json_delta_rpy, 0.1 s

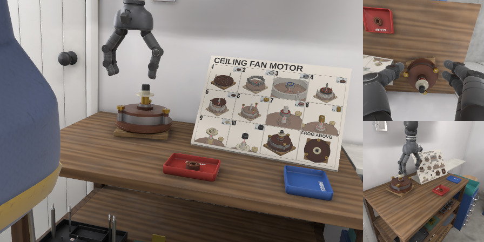R 729 -14 220, 1 0 -100, -5 100 0, 95, tips 0 -60 176, 15 58 178, -15 58 178. Base. Camera -189 -428 350, 93 26 -26, 29 -96 7

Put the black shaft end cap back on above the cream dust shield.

{"arm": {"position": {"x": -6.9, "y": -0.1, "z": 0.5}}}
